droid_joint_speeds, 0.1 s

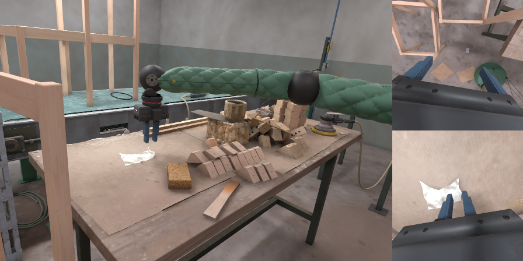R joints 94 -2 -94 49 -84 88 -122, 965 178 807, 0 1 -100, -12 -99 -1, 22. L joints -53 87 73 104 93 -110 11, 558 735 951, 0 0 -100, 0 -100 0, 110. Torso joints 450. Camera 260 684 1125, 66 -69 -31, -70 -71 8

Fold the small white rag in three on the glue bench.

[-0.11, 0.05, -0.04, 0.08, -0.05, -0.13, 0.13, 0.83, 0.00, 0.00, 0.00, 0.00, 0.00, 0.00, 0.00, 0.00, 0.000]
